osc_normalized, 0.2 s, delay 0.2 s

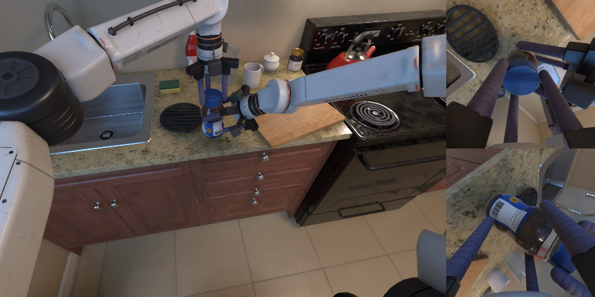R 681 -91 116, 49 63 -61, -50 77 40, 93. L 692 -77 196, 0 0 -100, -37 -93 0, 64. Camera 135 -15 596, 64 -11 -76, -17 -98 0

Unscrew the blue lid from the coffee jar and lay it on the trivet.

[0.000, -0.001, 0.000, 0.000, 0.000, 0.000, -0.44, -0.002, -0.002, 0.001, 0.009, 0.002, 0.524, 0.06]
